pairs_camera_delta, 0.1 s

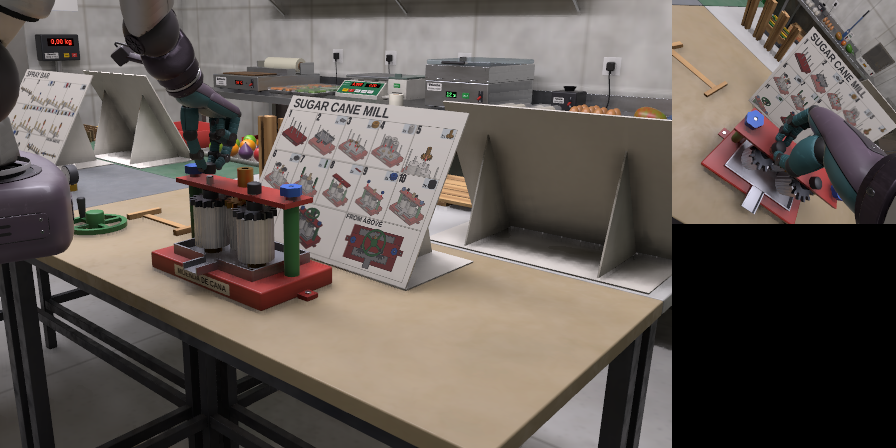R -208 -101 1085, -1 96 28, 56 -22 80, 14, tips 15 33 123, 24 62 125, 6 62 125, -10 43 56, -22 42 51. Base. Camera 391, 1 -96 -28

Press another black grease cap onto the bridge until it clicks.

position x=+1 y=+1 z=-1 grip=-13 thumb thumb_x=+1 thumb_y=+16 thumb_z=-5 index index_x=-1 index_y=-8 index_z=-3 middle middle_x=+0 middle_y=-9 middle_z=-4 ring ring_x=+0 ring_y=+0 ring_z=+0 little little_x=+1 little_y=-1 little_z=+1 | base forward=+0 left=+0 turn_left=+0.0
